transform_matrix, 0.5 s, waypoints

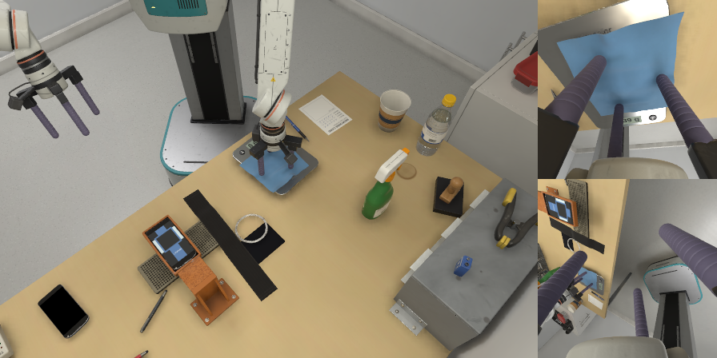R 595 -166 239, 30 30 -91, 29 -93 -22, 116. L 544 317 35, 0 0 -100, 74 -67 0, 84. Camera 1229 370 980, -55 -6 -83, -6 100 -3
right matrix: 0.910 0.289 0.299 0.595 0.197 -0.933 0.302 -0.166 0.366 -0.215 -0.905 0.239; gripper: 0.116
left matrix: 0.674 0.739 -0.002 0.544 0.739 -0.674 0.001 0.317 -0.001 -0.002 -1.000 0.035; gripper: 0.084

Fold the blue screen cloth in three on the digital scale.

right matrix: 0.909 0.286 0.304 0.594 0.194 -0.934 0.300 -0.167 0.370 -0.213 -0.904 0.239
left matrix: 0.673 0.738 -0.055 0.552 0.740 -0.671 0.045 0.309 -0.004 -0.071 -0.997 0.053; gripper: 0.064
